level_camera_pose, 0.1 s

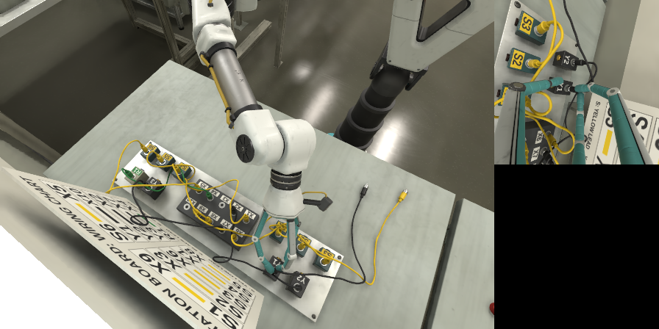R 60 590 44, -4 73 -68, -64 -54 -54, 24, tips 0 -37 200, 3 1 198, -7 14 201. Base. Camera 688, -2 89 46, 100 2 0
R515648261496573432436446446024t500500500i500500500m500500500 B500500500

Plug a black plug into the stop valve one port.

R514648261496573432436446446020i496504499m505493497
